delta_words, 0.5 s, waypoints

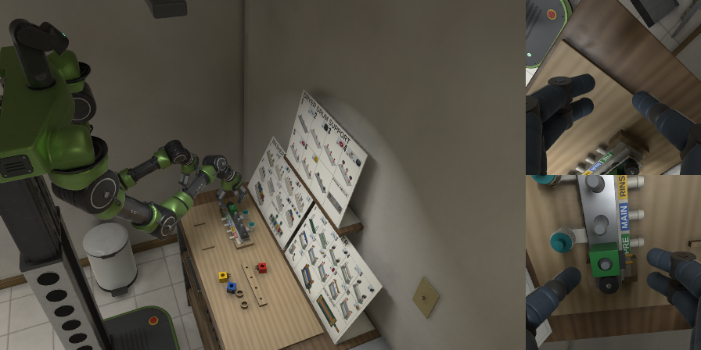R -92 1236 1272, -3 100 -2, -93 -3 -37, 57, tips 0 -37 145, 12 37 146, -12 37 147. L -273 1227 1370, 0 100 -1, 55 1 83, 33, tips 0 25 145, 12 -24 147, -12 -24 147. Base. Camera 1353, 2 65 76, 100 -4 0

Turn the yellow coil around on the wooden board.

R left 5 down 13 near 195 tipaway 1 cw 7 tipright 1 open 5t500497500i500502500m500502500 L near 1 close 1t500500500i500500500m500500500 B500500500
